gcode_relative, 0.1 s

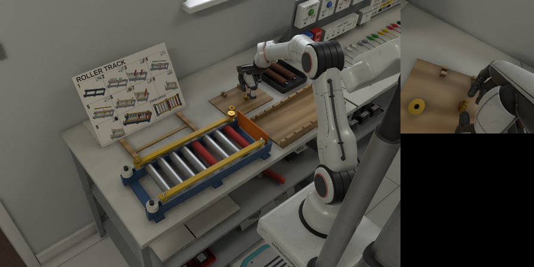R 710 -237 37, -14 5 -99, 94 -32 -15, 21, tips 24 37 155, 24 97 156, 9 62 105, -14 57 94, -30 55 84. Base. Camera -252 732 1106, 58 -42 -70, -59 -81 0

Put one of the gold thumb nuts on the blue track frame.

G91 G1 X0.6 Y0.1 Z-1.9 A2.1 B-2.1 C-0.5 S21.4
